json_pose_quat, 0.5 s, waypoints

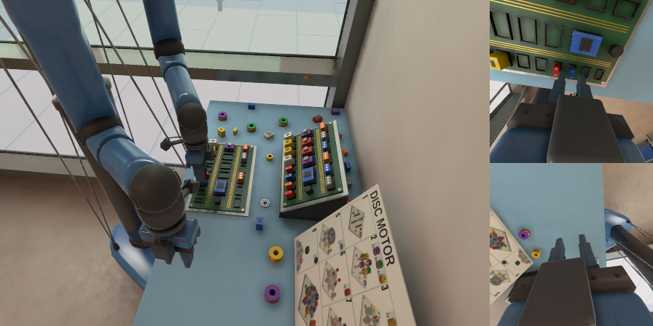R 323 -419 189, 0 0 -100, -100 1 0, 30. L 254 -80 63, 1 0 -100, 8 -100 0, 25. Base. Camera 513 -674 761, -14 69 -72, 98 19 0
{"right": {"position": [0.323, -0.419, 0.189], "rotation": [0.001, 0.705, -0.709, 0.000], "gripper": 0.030}, "left": {"position": [0.254, -0.080, 0.063], "rotation": [0.002, 0.999, 0.041, 0.003], "gripper": 0.025}, "base": [0.000, 0.000, 0.000]}

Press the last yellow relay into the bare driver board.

{"right": {"rotation": [0.002, 0.705, -0.709, 0.000]}, "left": {"position": [0.254, -0.070, 0.077], "rotation": [0.002, 1.000, 0.025, 0.003], "gripper": 0.032}, "base": [0.000, 0.000, -0.001]}
